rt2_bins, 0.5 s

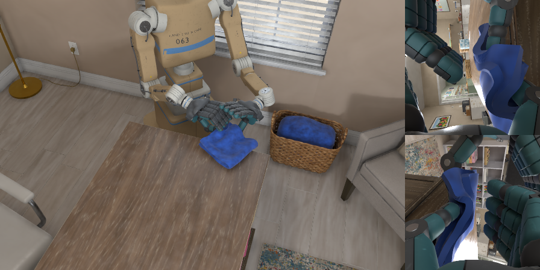R 644 -102 848, 82 49 -29, 24 15 96, 43, tips 0 -36 180, 43 33 183, 14 33 183, -14 33 183, -43 33 183. L 680 -71 852, 30 -95 -11, 0 11 -99, 146, tips 0 55 180, 43 -116 172, 14 -116 172, -14 -116 172, -43 -116 172. Camera 1728 -751 2145, -61 31 -73, 45 89 0

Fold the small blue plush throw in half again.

0 130 129 122 104 167 120 207 128 131 128 128 124 128 128 124 128 128 124 128 128 124 128 128 128 128 128 128 128 18 128 128 128 128 128 128 128 128 128 128 128 128 128 128 128
